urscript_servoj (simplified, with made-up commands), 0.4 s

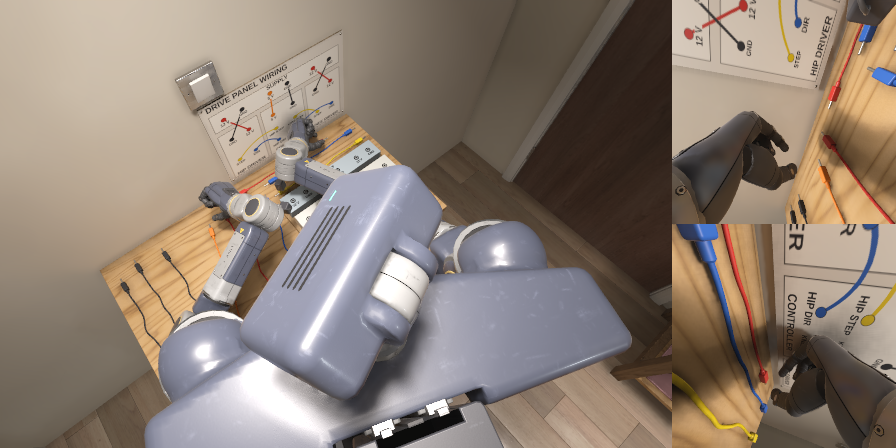R joints -10 54 -49 40 -25 -67 17, 705 -98 39, 28 -77 -57, 94 34 0, 11, tips 15 27 124, 16 61 125, 6 44 74, -10 40 66, -21 39 59. L joints 34 36 -74 99 -26 -95 28, 531 233 84, 12 65 -75, -98 -5 -20, 10, tips 15 -29 125, 15 -64 126, 6 -44 74, -10 -40 66, -22 -39 59. Torso joints 552. Base. Camera -44 61 957, 44 -12 -89, -32 -95 -3
right: servoj([-0.1741, 0.9489, -0.8516, 0.6967, -0.4362, -1.1610, 0.3028])
right: rq_move(227)
right: set_thumb([0.015, 0.027, 0.124])
right: set_index([0.016, 0.061, 0.125])
right: set_middle([0.006, 0.044, 0.074])
right: set_ring([-0.010, 0.040, 0.066])
right: set_little([-0.021, 0.039, 0.059])
left: servoj([0.5945, 0.6216, -1.2860, 1.7326, -0.4512, -1.6644, 0.4883])
left: rq_move(227)
left: set_thumb([0.015, -0.029, 0.125])
left: set_index([0.015, -0.064, 0.126])
left: set_middle([0.006, -0.044, 0.074])
left: set_ring([-0.010, -0.040, 0.066])
left: set_little([-0.022, -0.039, 0.059])
set_torso([0.552])
set_base([0.000, 0.000, 0.0000])

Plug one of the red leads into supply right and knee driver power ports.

right: servoj([-0.1969, 0.9408, -0.8580, 0.6233, -0.4562, -1.1136, 0.3600])
right: rq_move(237)
right: set_thumb([0.015, 0.032, 0.125])
right: set_index([0.016, 0.058, 0.126])
right: set_little([-0.021, 0.039, 0.060])
left: set_index([0.015, -0.065, 0.126])
left: set_ring([-0.010, -0.041, 0.066])
left: set_little([-0.021, -0.039, 0.059])
set_base([0.000, 0.000, -0.0001])
